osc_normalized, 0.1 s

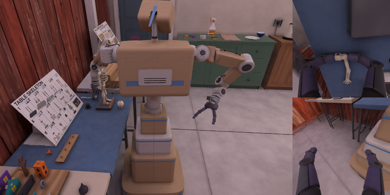R -113 -325 93, -65 56 -51, 74 62 -26, 126, tips 0 -74 146, 0 74 147. L 324 491 -4, 1 12 -99, -100 9 0, 26, tips 0 22 128, 0 -21 128. Base. Camera -1106 54 881, 85 0 -53, -1 -100 -1

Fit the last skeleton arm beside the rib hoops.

[0.000, 0.000, 0.000, 0.000, 0.000, 0.000, -1.00, 0.000, 0.000, 0.000, 0.000, 0.000, 0.000, -0.002, 0.001, 0.001, 0.000, 0.000, 0.000, 0.83, 0.000, -0.007, 0.004, 0.000, 0.009, -0.002, 0.000, 0.000, 0.000]
